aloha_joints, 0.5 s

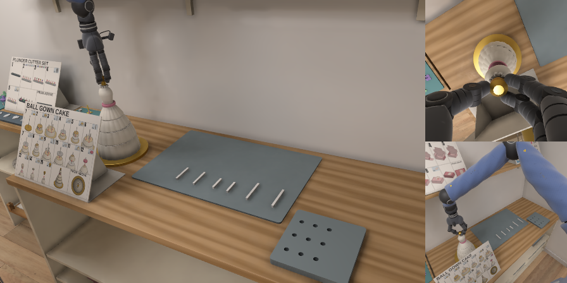R joints 120 9 -131 96 -52 25 -65, 796 15 331, 1 0 -100, -51 -86 -1, 17, tips 0 -20 174, 15 22 177, -15 18 176. Torso joints 905. Base. Camera -150 -1113 788, 72 49 -49, 52 -85 -10
[2.088, 0.165, -2.286, 1.678, -0.902, 0.429, -1.131, 0.11, 0.000, -0.020, 0.174, 0.015, 0.022, 0.177, -0.015, 0.018, 0.176, 0.905, 0.000, 0.000, 0.000]

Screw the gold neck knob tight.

[1.997, 0.229, -2.139, 1.652, -1.070, 0.367, -0.175, 0.02, 0.000, 0.004, 0.163, 0.015, 0.000, 0.168, -0.015, 0.000, 0.169, 0.906, 0.000, 0.000, 0.000]
